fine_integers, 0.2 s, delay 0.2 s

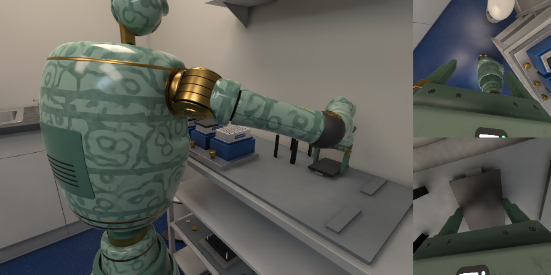R 515 -527 34, 0 0 -100, -35 -94 0, 89. L 380 345 219, 0 0 -100, 29 -96 0, 110. Base. Camera -368 -533 400, 80 50 -33, 53 -85 1
51480,-52690,3362,30882,-5555,0,8852,38013,34506,21869,-31053,-4561,-75,11000,0,0,0

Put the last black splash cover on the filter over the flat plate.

51546,-52670,8327,30887,-5562,12,7550,38010,34512,21868,-31054,-4561,-77,11000,2,6,0
